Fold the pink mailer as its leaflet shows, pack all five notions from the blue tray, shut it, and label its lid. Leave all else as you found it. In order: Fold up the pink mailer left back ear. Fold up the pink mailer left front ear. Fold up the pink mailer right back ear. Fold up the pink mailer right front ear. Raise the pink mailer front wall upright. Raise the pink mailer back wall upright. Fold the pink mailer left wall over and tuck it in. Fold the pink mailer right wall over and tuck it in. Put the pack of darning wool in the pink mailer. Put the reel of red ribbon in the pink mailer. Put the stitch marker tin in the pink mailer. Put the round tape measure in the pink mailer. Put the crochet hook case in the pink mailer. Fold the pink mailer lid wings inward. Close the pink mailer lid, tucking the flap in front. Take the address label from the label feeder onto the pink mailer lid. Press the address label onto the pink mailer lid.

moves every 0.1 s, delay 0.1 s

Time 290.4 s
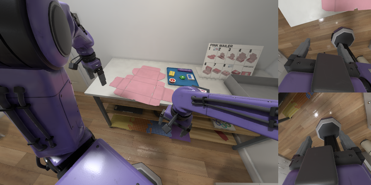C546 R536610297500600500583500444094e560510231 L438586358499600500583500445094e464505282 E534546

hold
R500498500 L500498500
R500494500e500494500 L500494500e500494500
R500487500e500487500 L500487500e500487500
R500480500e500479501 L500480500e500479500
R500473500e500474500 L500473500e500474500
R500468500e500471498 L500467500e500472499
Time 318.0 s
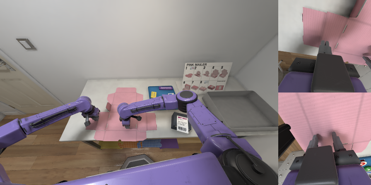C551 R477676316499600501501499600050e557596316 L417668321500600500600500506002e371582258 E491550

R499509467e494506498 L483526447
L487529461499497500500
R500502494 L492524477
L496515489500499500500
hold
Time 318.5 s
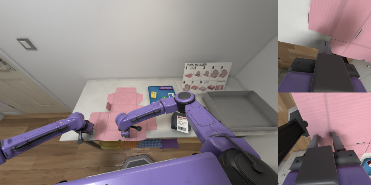C551 R477678303500600500501500600050e556598316 L411678301500600499599500511002e366583243 E491550

hold
hold
hold
R500504500
R499507500
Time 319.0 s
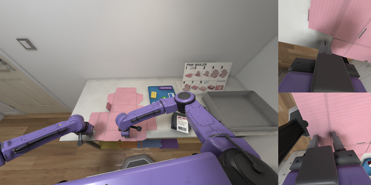C551 R477678303500600500501500600050e556598315 L410680300500600500599500511002e366583242 E491550

R499509499
R499508500 L501500500
R500507500 L504503499
R500508500 L507506498
R500511500 L508508498
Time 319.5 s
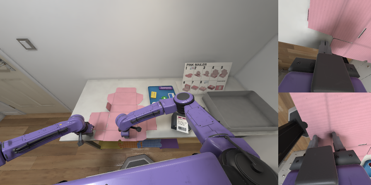C551 R477681303500600500501500600050e555599315 L411680300500600500599500511002e366584242 E491550

R500514500 L508508500
R500515500 L506506501
L505504501
L504503501
L503501501
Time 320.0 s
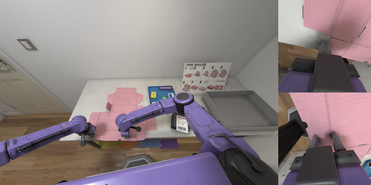C551 R476681304500600500501500600050e554599316 L412682300499600500599501511000e366585245 E491550

hold
L503499501
hold
hold
hold
hold
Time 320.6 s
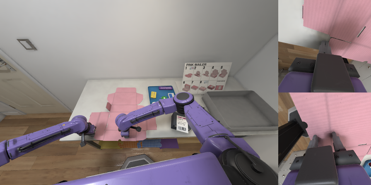C551 R476681303500600500501500600050e554598316 L413681300499600500599501511000e366585245 E491550

R500514500 L501500501496500498500
R499513500 L501499501493500498500
L501498501490500498500
L501497501488500498500
L502497501487500497500
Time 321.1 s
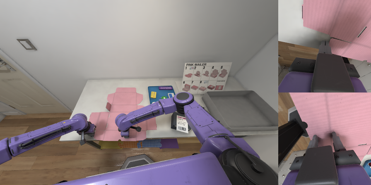C551 R476681303500600500501500600050e554598316 L412681300499600493599501510001e366584247 E491550

L501497501486500496500
L502497501487500494500
L502497502489501492500
L503497502492505488500
L504497503496508484500
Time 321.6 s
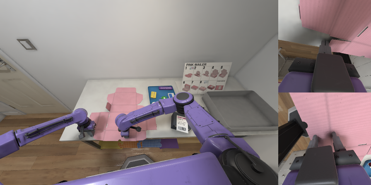C551 R476681303500600500500500600050e554598316 L413679299505597475600497509001e368584253 E491550

L505496503500510480500
L505496503502509477500
L505495503504505474500
L505496502504501473500
L507497502504497473500
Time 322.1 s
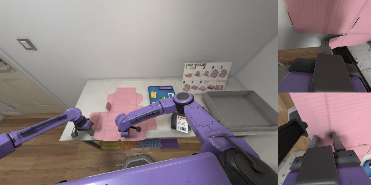C551 R476681303500600500500500600050e554598316 L414678300529592473595470498001e367585250 E491550

L510499502504495475500
L513499502507492482500
L517497502511490491500
L519492501514491503500
L522487500515493511500
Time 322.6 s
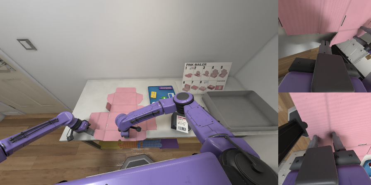C551 R476681303500600500500500600050e554598316 L418677300553584485585447502002e365585243 E491550

L524484500511497517500e497494487
R499513501499501500500 L526484501507498520500
L527487502503499521500
L528492503502499520500
L529498503501500517500
